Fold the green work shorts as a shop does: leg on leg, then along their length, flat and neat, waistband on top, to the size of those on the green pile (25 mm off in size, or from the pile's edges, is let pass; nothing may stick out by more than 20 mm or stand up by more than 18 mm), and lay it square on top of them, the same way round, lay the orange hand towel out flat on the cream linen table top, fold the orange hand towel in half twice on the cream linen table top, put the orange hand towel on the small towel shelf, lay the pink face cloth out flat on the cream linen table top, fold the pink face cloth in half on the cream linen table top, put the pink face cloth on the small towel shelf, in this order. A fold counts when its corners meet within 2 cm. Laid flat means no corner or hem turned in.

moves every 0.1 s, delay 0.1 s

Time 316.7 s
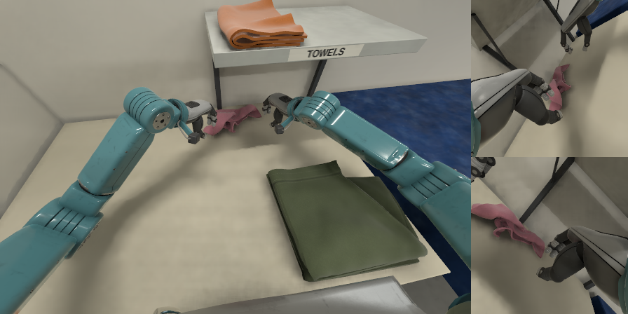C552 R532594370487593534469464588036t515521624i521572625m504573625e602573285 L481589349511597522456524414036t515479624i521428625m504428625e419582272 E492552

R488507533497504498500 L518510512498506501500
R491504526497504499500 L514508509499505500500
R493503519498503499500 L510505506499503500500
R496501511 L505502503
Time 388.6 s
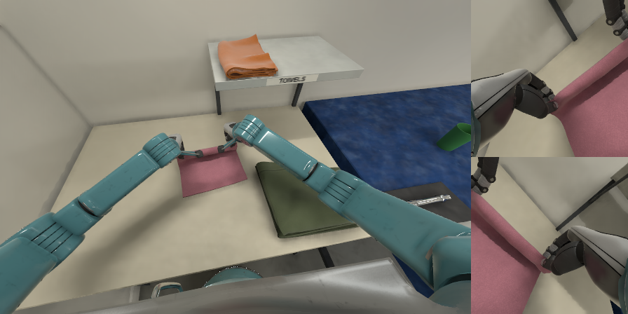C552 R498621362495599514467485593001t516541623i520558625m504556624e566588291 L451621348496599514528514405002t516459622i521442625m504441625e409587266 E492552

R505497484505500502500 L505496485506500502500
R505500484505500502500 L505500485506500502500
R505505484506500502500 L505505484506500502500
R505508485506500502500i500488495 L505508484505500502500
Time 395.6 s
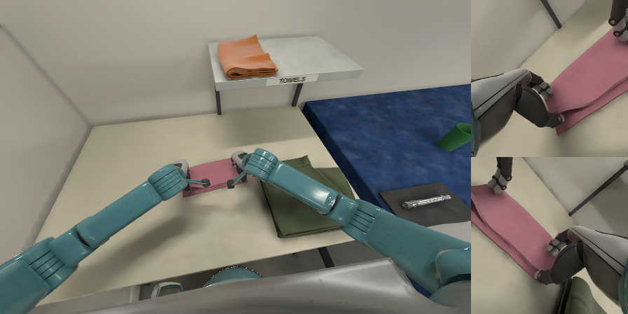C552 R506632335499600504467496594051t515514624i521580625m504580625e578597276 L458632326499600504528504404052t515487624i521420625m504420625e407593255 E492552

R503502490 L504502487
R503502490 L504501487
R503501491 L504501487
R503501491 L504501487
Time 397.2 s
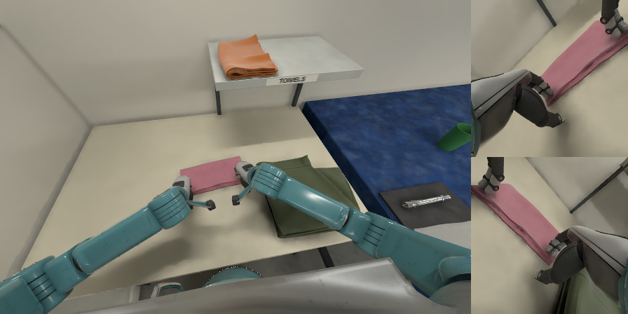C552 R509632324499600504467496594046t515516624i521578625m504578625e584599270 L462632311499600503528503404047t516485624i521422625m504422625e407596247 E492552

R498486504t500503500i500499500m500499500 L499486504t500496500m500501500e499495509
R496486511499500500500t500509499i500495500m500498500 L497486510t500499500m500501500
R495488518t500501500i500499500m500499500 L495488516499500500500t500496499i500503499m500502499
R493491524499500499500t500498500 L493491522t499500500i500501500m500501500
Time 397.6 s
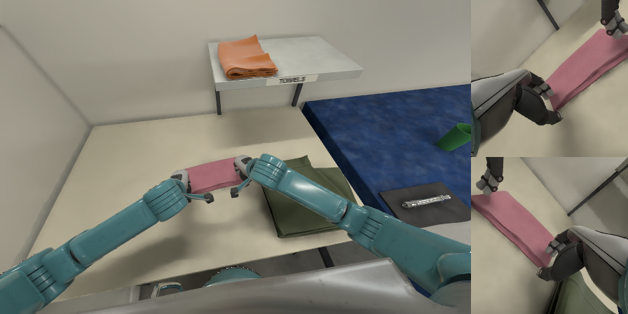C552 R508626328499600503467497594035t515523624i521573625m504574625e582598273 L461626314499600503528503404040t516480624i521425625m504425625e407595251 E492552

R492494526e487491520 L492494525499500500500
R492497526499500500500 L492497526
R492499525499500500500 L493499524499500499500t500501500i500499500
R493500524 L493500523
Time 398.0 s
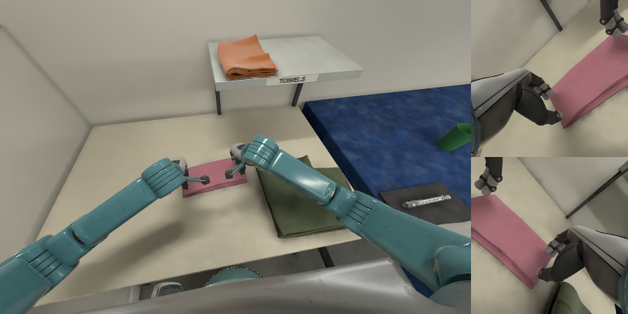C552 R505624338500600501466499594039t515520624i521574625m504574625e577594280 L458624324499600501528501404039t515480624i521426625m504426625e408592256 E492552

R493500523 L493500523
R494500522500500500500 L493500523500500500500
R494500520 L494501520
R495501516499500500500 L495501516
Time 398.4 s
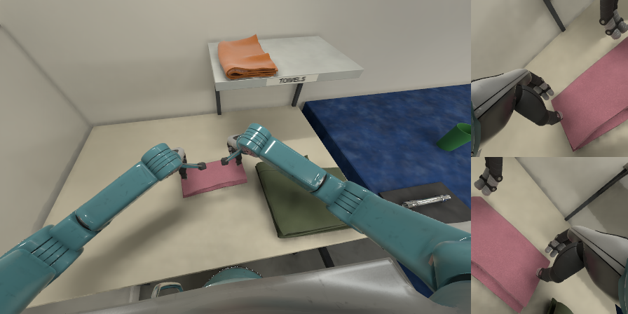C552 R502624348500600500466500594039t515520624i521574625m504574625e571592286 L455624334500600500528500404040t515481624i521425625m504426625e409590261 E492552

R496501511 L496501511e500495507
L498500506500500500500
R500500502
hold
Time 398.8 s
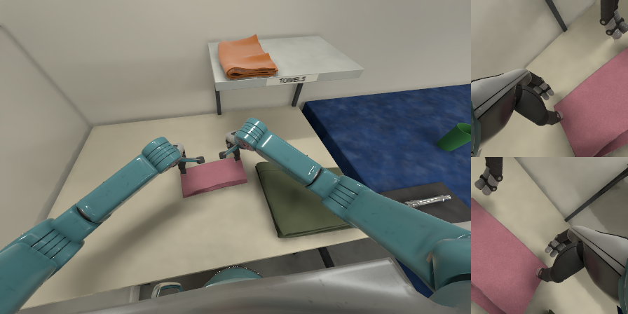C552 R500625352500600500466500594039t515520624i521574625m504574625e568590288 L454624338500600500528500404040t515481624i521425625m504426625e409588263 E492552

R500500500
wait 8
R501502501t500503500i500498500m500497500 L500503501499500500500t500497500i500503500m500503500
R501505502498501499500m500499500 L500505503498500499500i500502500m500501500
R502509504496502499500t501509498i500495499m500497499 L499508505496500499500t501491499i500506499m500503499
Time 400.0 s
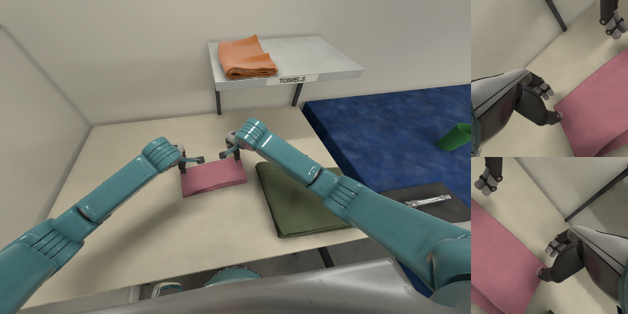C552 R501625352500600500466500594038t515520624i521574625m504573625e568590288 L454625338500600500528500404039t515480624i521426625m504426625e409588263 E492552

R502511505495503499500t500501500i500499500m500499500 L498511505495500498500t500499500i500501500m500501500
R503512505495503498500t500506499i500496499m500497499 L499513504495500498500t500494499i500504500m500503500
R502512504495503498500t499496501i500502501m500501501 L500512503495500498500t500503500i500499500m500500501
R500513502t500497501i500501501m500501501 L500512502i500499500
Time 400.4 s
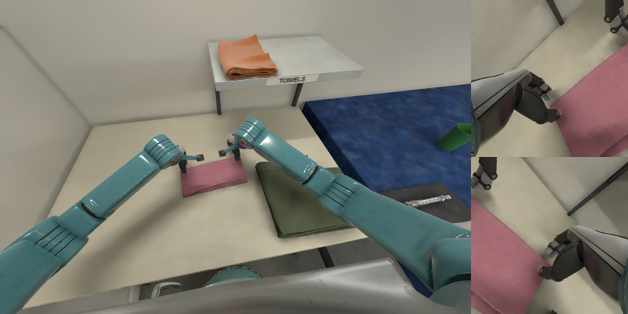C552 R502629354502600493470507595030t516525624i521570625m504571625e565589289 L454629340502600493528493404031t515475624i521430625m504429625e411588265 E492552

R500513500 L500513501t500504501m500499500
R500510499 L500511500
R500506500500500500500 L500507500
R500504500
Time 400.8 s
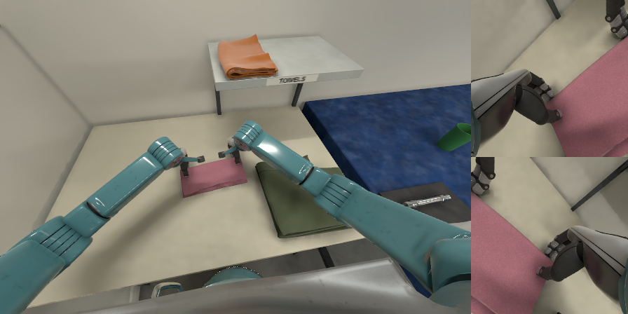C552 R502634354503599490472510595034t515522625i521572626m504572626e564590289 L454634340503599490528490405034t515478624i521429625m504429625e412589265 E492552

hold
hold
R501501498499500499500t500502499i500497499m500499499 L500501498499500500500t500498500i500501500
R501501497498500499500t500507499i500494499m500497499 L500501497498500500500t500492498i500503499m500502499
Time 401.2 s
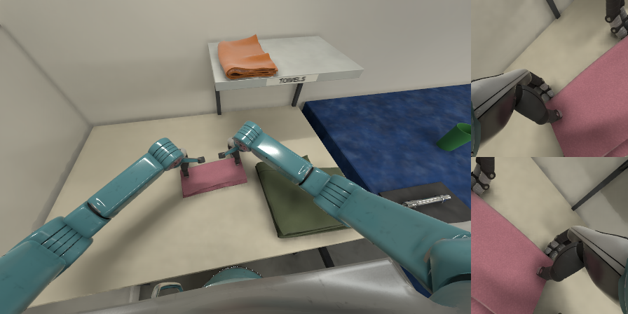C552 R502635354503599490472510595034t515522625i521572626m504572626e563590289 L454635340503599490528490405034t515478625i521429625m504429625e412589265 E492552

Rt501513498i500491498m500495499 Lt501485497i500508499m500505499
Rt501517496i500489497m500494498 Lt501482495i500511498m500507498
Rt501516496i500490498m501494499 L500501500
Rt500509498i500494499 Lt501491498m500504500
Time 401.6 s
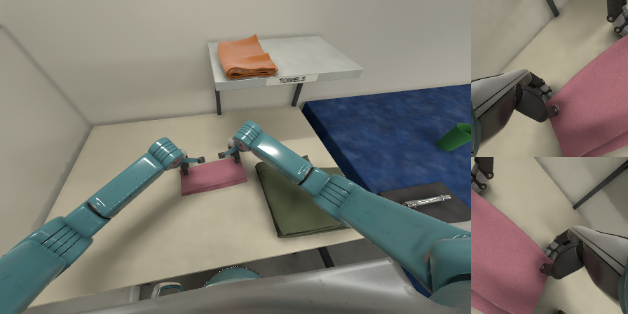C552 R502635353504599488472512595013t516535622i521562623m504566624e563590289 L454635339503599489528488405014t516464622i521437624m504434624e412589265 E492552

Rt500500501i500499500 Lt500498500i500502500m500502500
R501501499499500500500t500503499i499496499m500497500 L500500500499500499500t500493499i499505499m500504500
R501501498498500499500t500503499 L501500498498500499500t500491497i499507498m500505499
R501501498498500499500t500501500i500497500 L501501498497500499500t500492498
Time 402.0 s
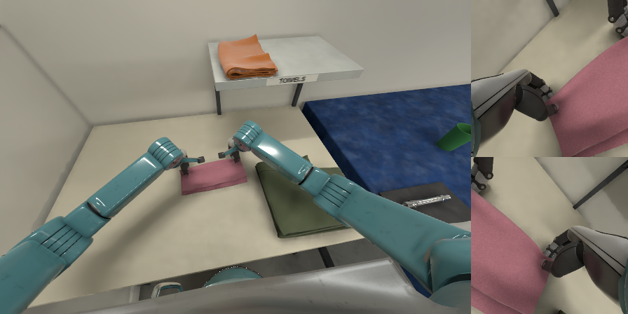C552 R502635353504599487472513595006t516539621i521559623m505563624e563590289 L454635339504599488528487405011t516462622i521438624m504436624e412589265 E492552

Rt500498501i500499500m500499500 Lt500495499i500505499
Rt500497502i500500501 Lt500497500i500503500m500502500
Rt499496502m500500501 Lt500499500i500502500
Ri500501501 L500501499t499501500i500501500m500501500
R500500499t499498501i500499500m500499501 Li500502500m500502500
R501500498499500500500t500503499i500496499m500497499 L500501498t500494498i500506498m500504499
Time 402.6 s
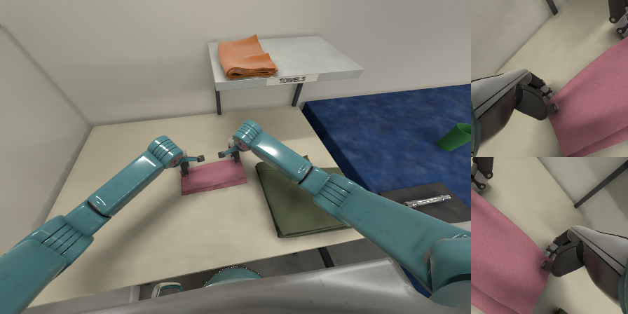C552 R502635353504599486472514595009t516537623i521560625m504562625e563589289 L454635339505599486528485405011t516463623i521437625m504437625e413589265 E492552

R501501497498500499500t500504499i500495499 L501501497498500500500t501487496i500510497m500506498
Rt500502499i500497499 L501501497
R500501499499500500500t499500500i500498500m500499500
Ri500499500 Lt500488496i500508498
